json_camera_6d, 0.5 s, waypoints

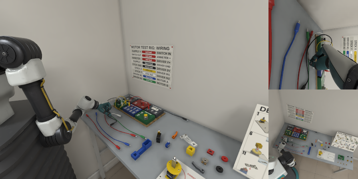R -182 187 976, 66 71 22, 14 -41 90, 0, tips 15 40 125, 17 50 125, 6 44 68, -10 41 61, -21 40 55. Base. Camera 580, -7 -91 -41
{"arm": {"position": [-0.182, 0.187, 0.976], "rotation": [-0.735, 0.566, 0.373, 0.140, -0.412, 0.901], "gripper": 0.000, "thumb": [0.015, 0.040, 0.125], "index": [0.017, 0.050, 0.125], "middle": [0.006, 0.044, 0.068], "ring": [-0.010, 0.041, 0.061], "little": [-0.021, 0.040, 0.055]}, "base": [0.000, 0.000, 0.000]}

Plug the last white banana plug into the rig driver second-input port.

{"arm": {"position": [-0.168, 0.200, 0.974], "rotation": [-0.733, 0.572, 0.368, 0.134, -0.409, 0.902], "gripper": 0.000, "thumb": [0.016, 0.050, 0.121], "index": [0.018, 0.041, 0.122], "middle": [0.006, 0.045, 0.063], "ring": [-0.011, 0.042, 0.056], "little": [-0.021, 0.041, 0.051]}, "base": [0.000, 0.000, -0.001]}
